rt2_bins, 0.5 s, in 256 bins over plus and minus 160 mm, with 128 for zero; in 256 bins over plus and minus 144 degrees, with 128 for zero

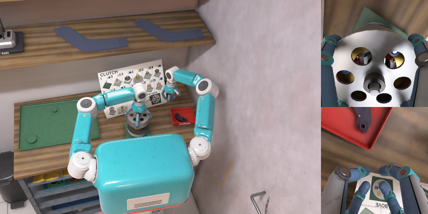R 576 -269 127, 0 1 -100, 34 94 1, 24, tips 0 -19 123, 19 0 123, 0 19 123, -19 0 123. L 435 -49 152, 0 1 -100, -27 -96 -1, 126, tips 0 71 123, 70 0 122, 0 -68 123, -68 0 123. Base. Camera -672 176 1555, 63 -20 -75, -21 -97 9

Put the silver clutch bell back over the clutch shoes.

0 128 128 128 128 128 128 205 128 128 128 128 128 128 128 128 128 128 128 128 128 128 120 128 128 128 31 128 130 128 130 127 128 128 126 128 125 127 128 128 128 128
